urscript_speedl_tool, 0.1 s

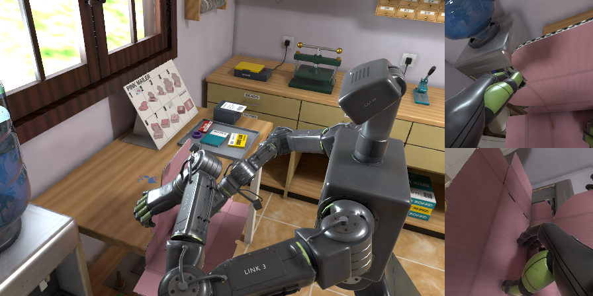R -38 805 865, -43 86 27, -59 -4 -81, 70, tips 16 4 124, 21 90 125, 4 89 125, -12 90 122, -28 90 109. L -124 661 724, -1 99 14, 100 0 9, 0, tips 64 -96 79, 23 -80 105, 5 -84 111, -13 -79 106, -31 -69 91. Base. Camera 1644, 3 52 86, 100 -5 0

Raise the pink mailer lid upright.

speedl(in_tool([-0.002, 0.000, 0.003, 0.00, 0.00, 0.00]), a=5) # right
rq_move(80) # right
set_thumb([0.000, 0.000, 0.000]) # right
set_index([0.000, 0.000, 0.000]) # right
set_middle([0.000, 0.000, 0.000]) # right
set_ring([0.000, 0.000, 0.000]) # right
set_little([0.000, 0.000, 0.000]) # right
speedl(in_tool([0.051, -0.098, 0.006, 0.06, 0.18, -0.25]), a=5) # left
rq_move(254) # left
set_thumb([0.000, 0.000, 0.000]) # left
set_index([0.000, 0.000, 0.000]) # left
set_middle([0.000, 0.000, 0.000]) # left
set_ring([0.000, 0.000, 0.000]) # left
set_little([0.000, 0.000, 0.000]) # left
set_base([0.000, 0.000, 0.00])
